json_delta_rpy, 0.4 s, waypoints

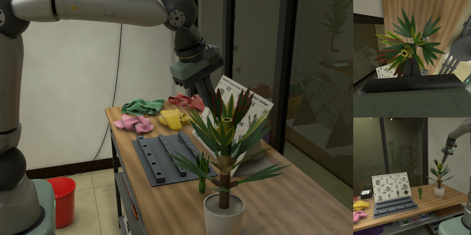R 538 -141 416, 35 10 -93, -90 -23 -37, 2. Base. Camera 230 -918 703, 26 89 -37, 96 -29 -2

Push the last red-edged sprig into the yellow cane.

{"arm": {"position": {"x": 2.4, "y": 1.3, "z": -7.2}, "rotation": {"roll": -0.3, "pitch": 0.0, "yaw": 0.0}, "grip": 0.00}, "base": {"forward": 0.0, "left": -0.6, "turn_left": 0.0}}
